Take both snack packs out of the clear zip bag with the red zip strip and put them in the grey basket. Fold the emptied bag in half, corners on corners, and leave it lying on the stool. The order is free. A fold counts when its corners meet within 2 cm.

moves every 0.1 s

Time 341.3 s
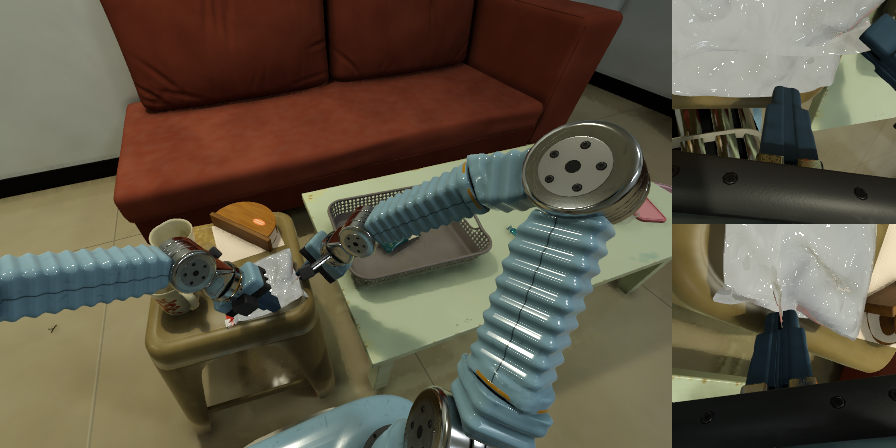C545 R484654357445581519431443545002e570554316 L473652335545587521579450535000e398564270

L503504499
L502504499500501500500
L501504499
L500504499
L500504499
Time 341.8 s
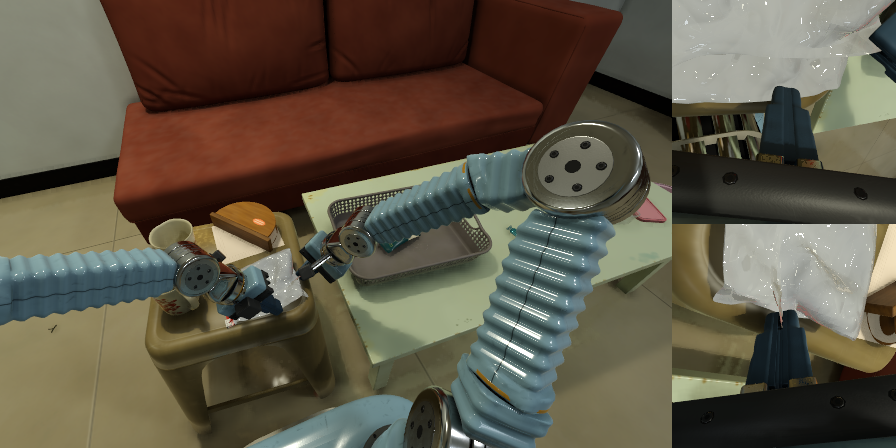C545 R484654357445581519431443545002e570554316 L473655335546587520580450534000e398566272

L500504499
L500504500
L500504500
L500504500
hold
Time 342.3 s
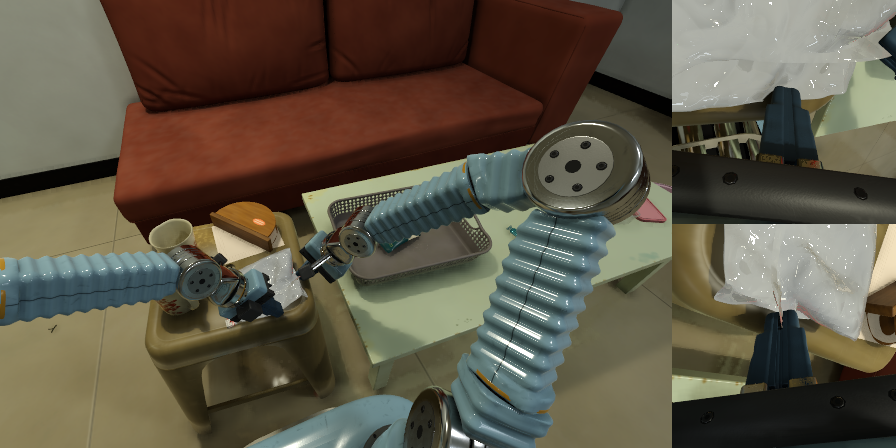C545 R484654357445581519431443545002e570554316 L474657335546587521580450534000e398567273

L500499499
hold
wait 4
R501497497 L499499499
R501495494
R502494491
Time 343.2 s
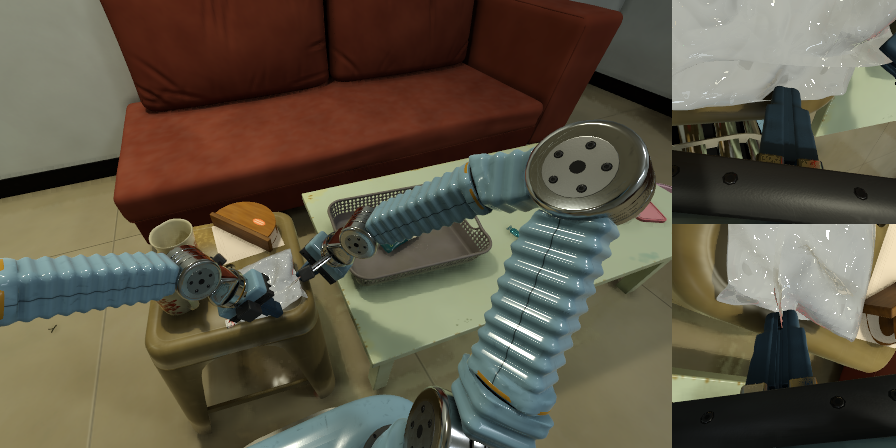C545 R484653355445581519431443545002e571553315 L473657335546587520580450534000e398566273

R503494489
R503496486
R502497486
R502498486
R503499486
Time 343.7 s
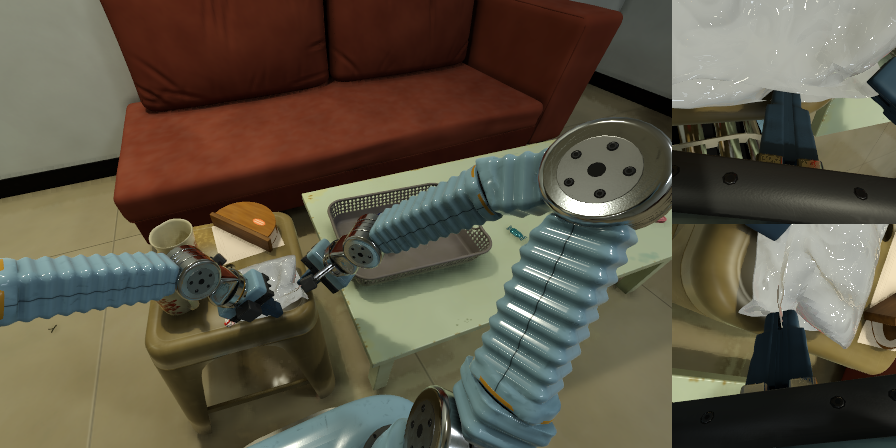C545 R486652349445581520431443545002e570550310 L473657335546587520580450534000e398567273

R502499488
R501499491
R501498495
hold
hold
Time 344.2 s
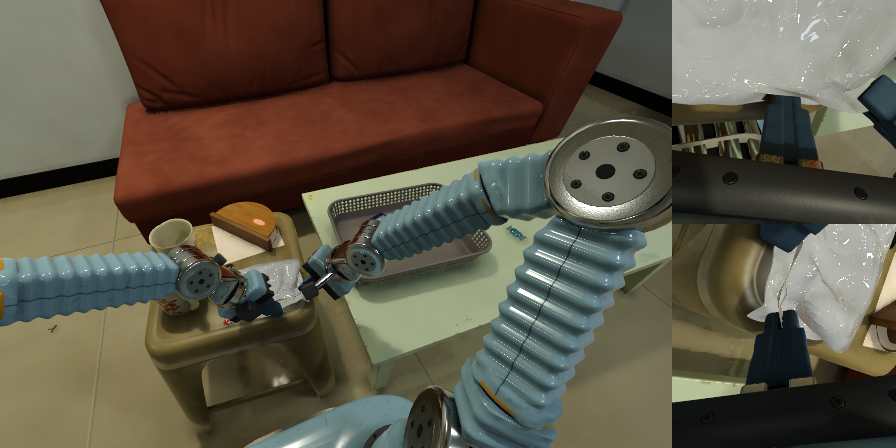C545 R486652346445581519431443545002e570548307 L473657335546587520580450534000e398567273

hold
hold
R499499499
R499501497
R499502496
R500502496
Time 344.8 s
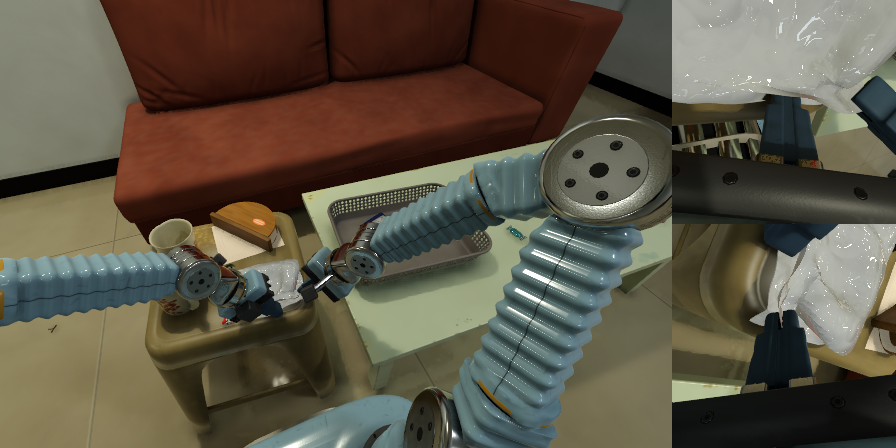C545 R486653345445581519431443545002e569548307 L473657335546587520580450534000e398567273

R500503497
R500504498
R500504499
R500504500
R500504500
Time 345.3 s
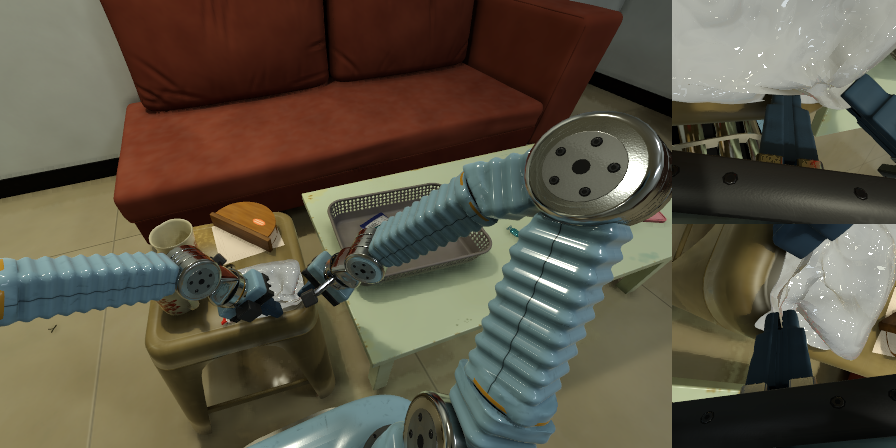C545 R486655345445581519431443545002e566547308 L473657335546587520580450534000e398567273

R500504500
R501504499
R501504499
R500499500
hold
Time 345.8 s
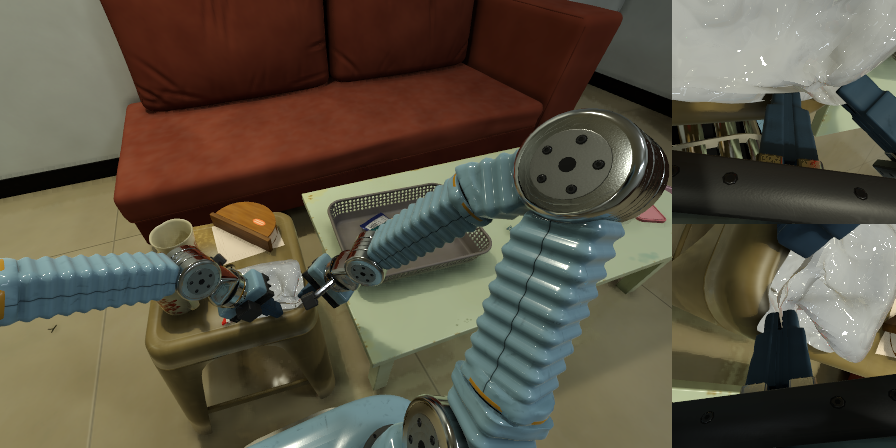C545 R486657345445581520431443545002e563547309 L473657335546587520580450534000e398567273

R500499500
hold
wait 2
L499494499
R501499499 L498488498
L497480500500502500500
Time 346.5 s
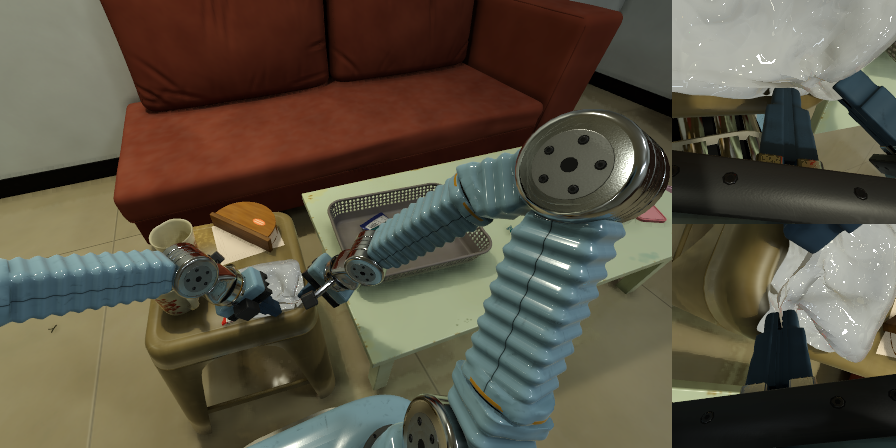C545 R486657345445581519431443545002e564547309 L473654335546587520580450534000e398566272

L497475503500504500500
L496473511500510500500
L497473519500516500500
L501479527500518500500
L507486532500518500500
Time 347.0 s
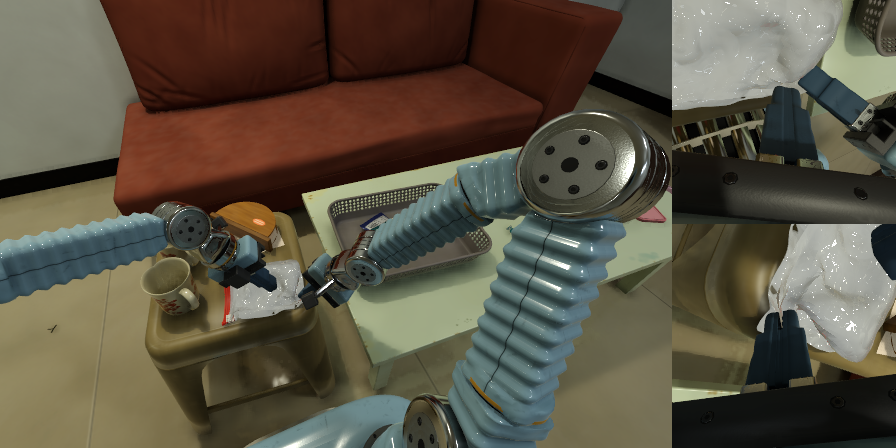C545 R486657345445581519431443545002e564547309 L472643344549587509585450516000e395572275

L512494536500518500500
L515500536500516499500
L515508529500512500500
L511515519500508500500
L507519510
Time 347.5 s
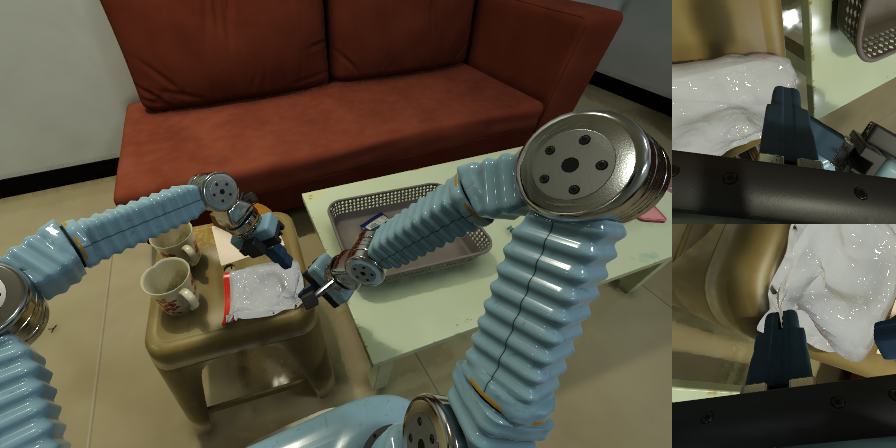C546 R486657344445581519431443545002e564547309 L478646358550587497586450497000e403585293

L503521505
L502520503501499501500
L500518504501497501500
L498512508501492502500
L496506511500488503500
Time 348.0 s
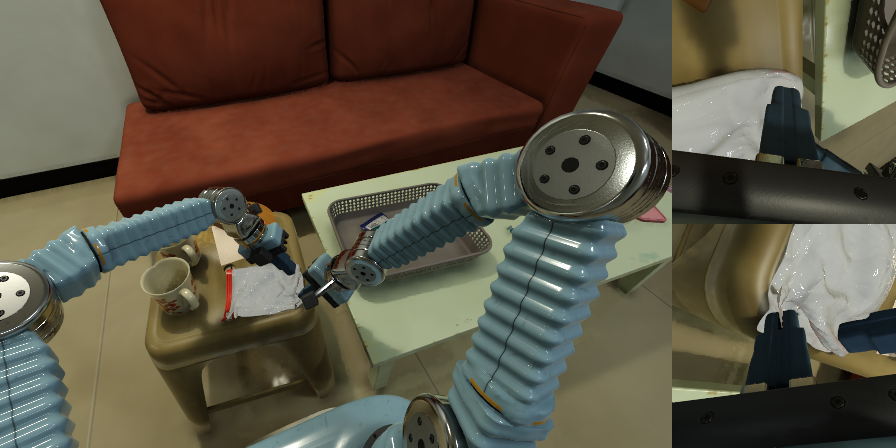C546 R486657344445581519431443545002e564547309 L478656361548588501588452502000e405590296

L496501510500489503500
L497499507500492503500
L498499504500495502500
hold
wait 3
L499500499
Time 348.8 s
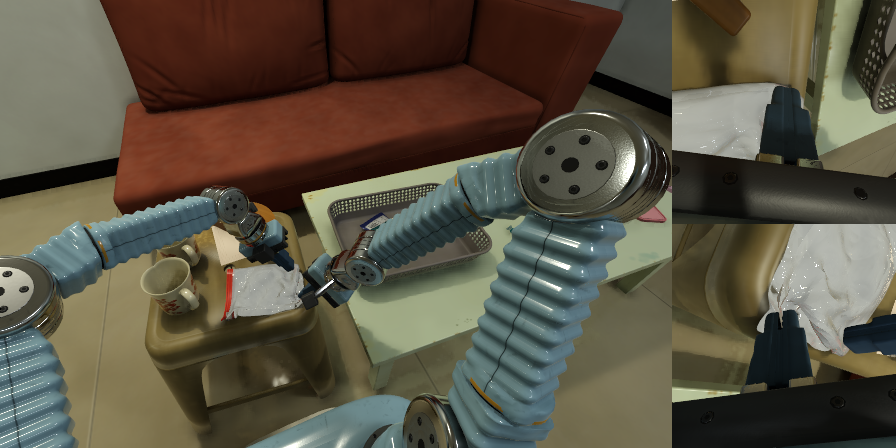C546 R486657344445581519431443545002e564547309 L477656364545589506588455512000e407587296

L499501499
L499502500
L499501500
hold
L500499499
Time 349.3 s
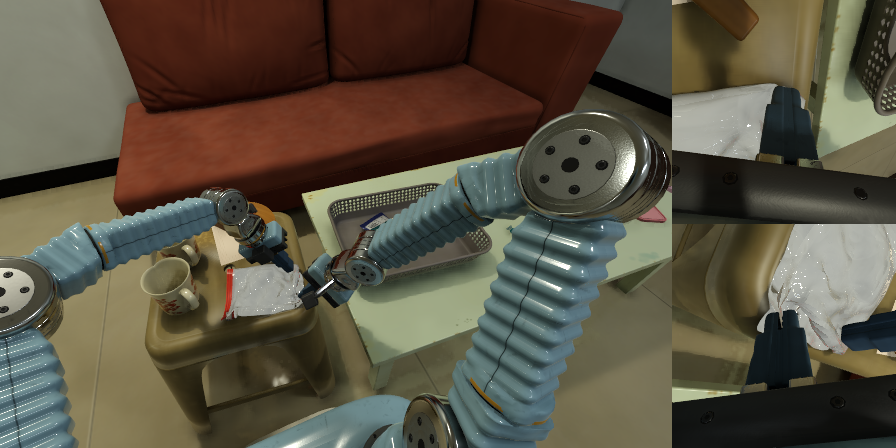C546 R486657344445581519431443545002e564547309 L477657364545589506588455512000e406588296

hold
hold
hold
hold
L500500500
hold
L500499499
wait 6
R500497500
R501496500
R502496501
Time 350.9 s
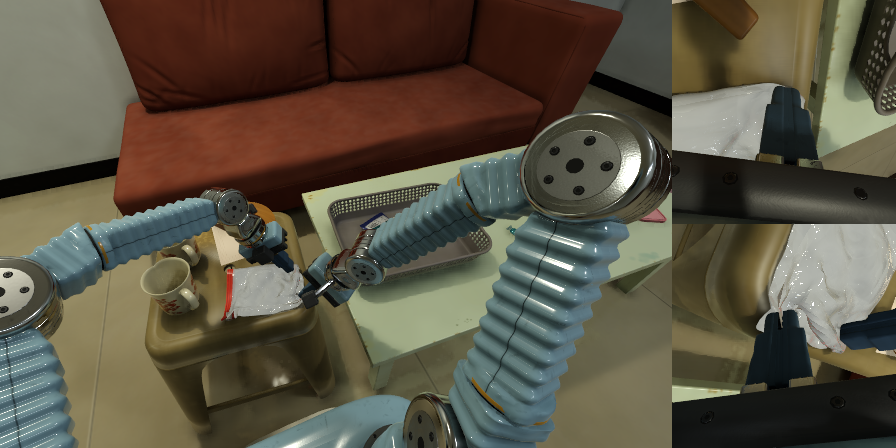C546 R487656345445581519431443545002e565547309 L477657364545589506588455512000e406588296

R503497501
R503497501
R503498501
R503498501
R503499501
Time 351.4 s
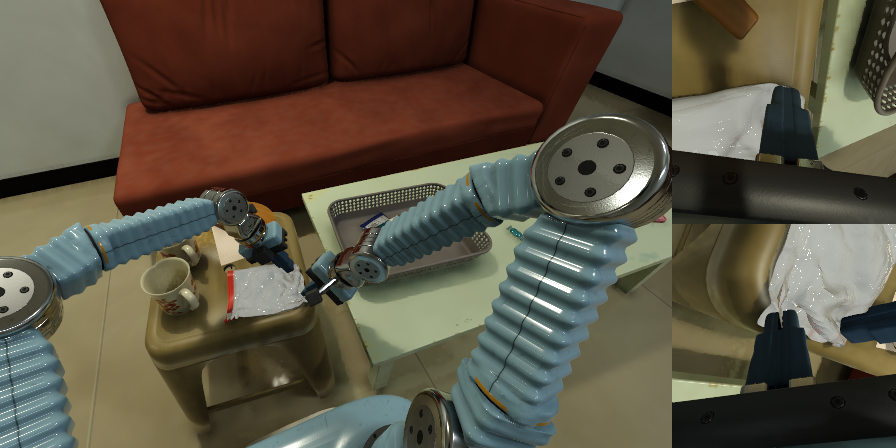C546 R488656345445581519431443545002e568548309 L477657364545589506588455512000e406588296

R502498501
hold
hold
hold
R500499499500500500514
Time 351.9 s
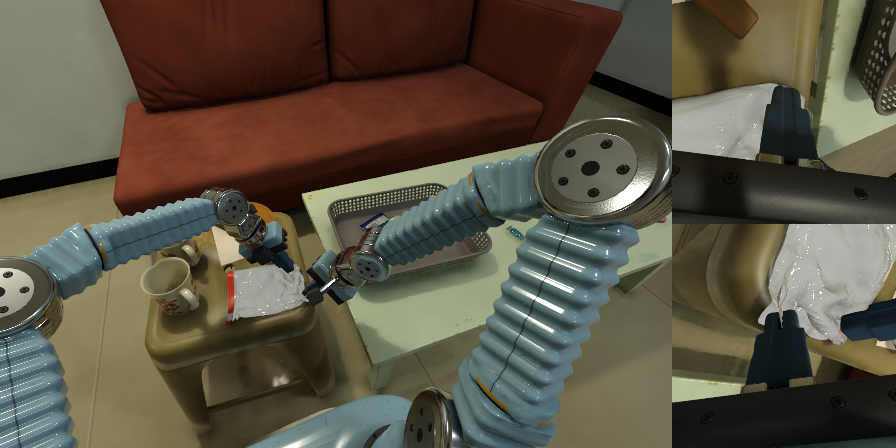C546 R488656346445581519431443545003e568548309 L477657364545589506588455512000e406588296

R500499499500500500508
hold
R500498500
hold
hold
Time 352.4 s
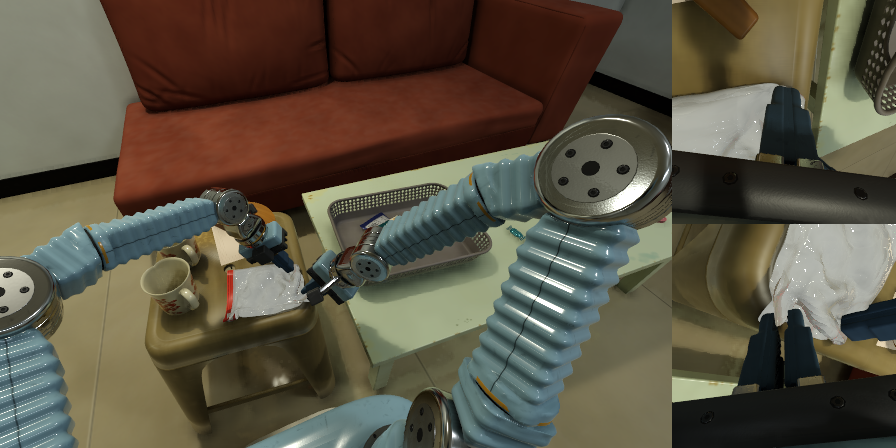C546 R488656346445581519431443545009e569549309 L477657364545589506588455512000e406588296

R501498499
R504497498
R506496497
R507495497
R508495497500500499500
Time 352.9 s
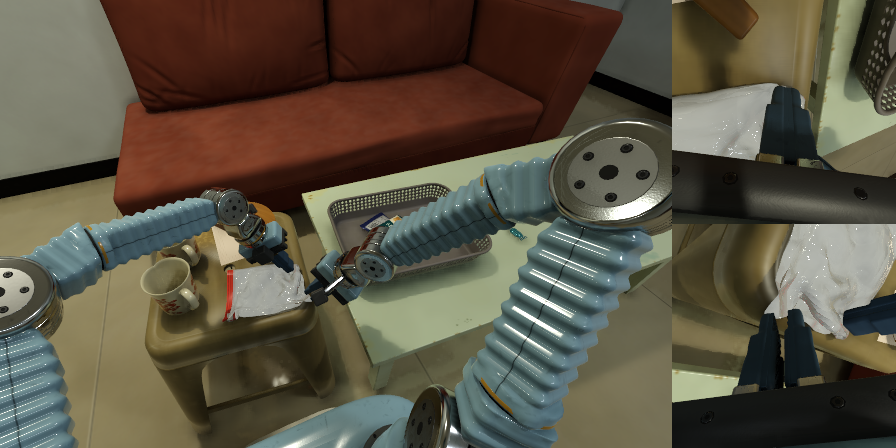C546 R491654345445581519431443545009e571549307 L477657364545589506588455512000e406588296

R509494497500500498500
R509493497499500497500
R510492498498500495500
R510491498498500494500
R508492498498500495500
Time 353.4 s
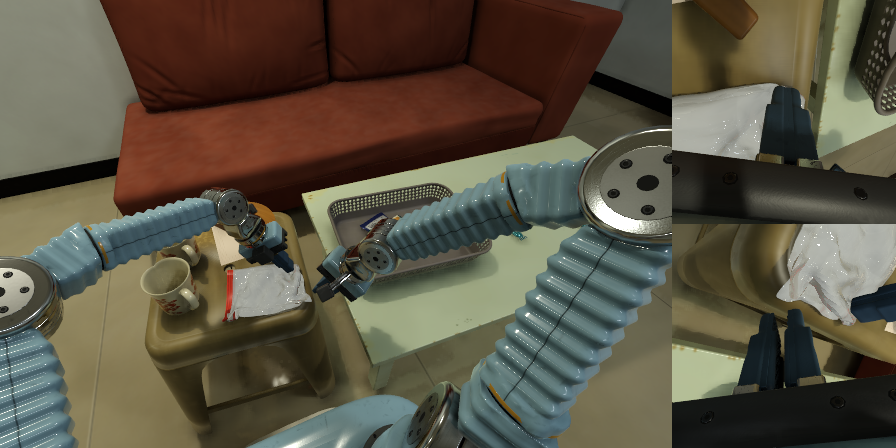C546 R496651344451586518427449547009e575548302 L477657364545589506588455512000e406588296

R505495498498500496500
hold
hold
hold
L500494499
L498489499
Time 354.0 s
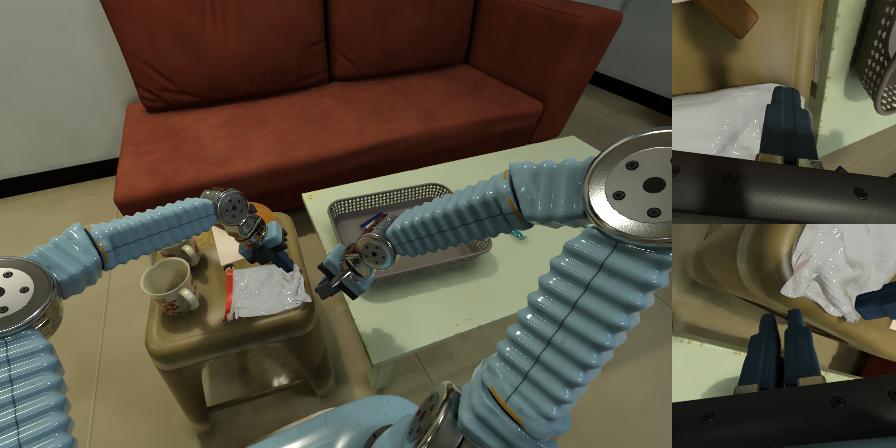C546 R497651344454587516426452547009e576548301 L477657364545589505588455512000e406587296

R501498499 L496483498
L491482496500500502500
L481480490500498504500
L472479486499497507500
L467479483499497508500
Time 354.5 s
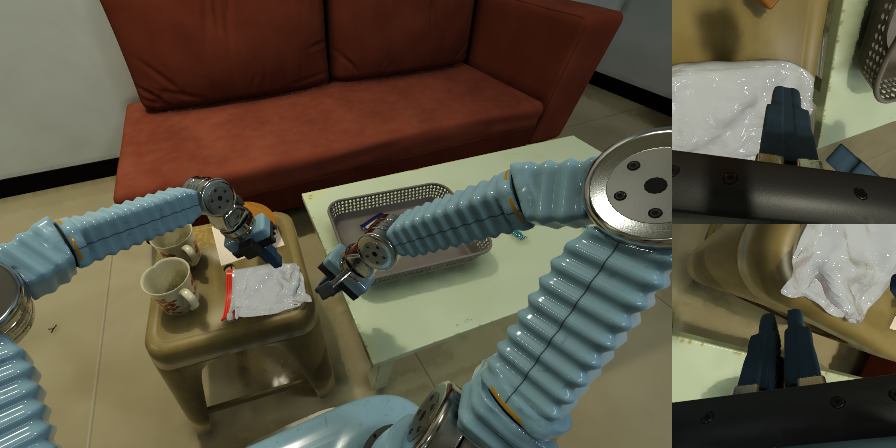C546 R497651343454587516426452547009e576547301 L469648361540591506590460514000e404580290

R500498500 L466480482499497508500
L466480482499497508500
L468481484498497508500
L476486488498498506500
L484491492499498504500
